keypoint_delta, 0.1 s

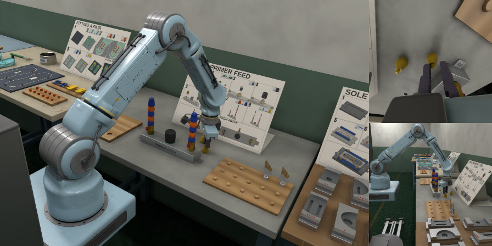R 128 617 1010, 0 100 0, 12 0 -99, 18. Base. Camera 662, 3 47 88, 100 -7 0

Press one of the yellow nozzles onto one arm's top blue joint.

R500501500 B500500500
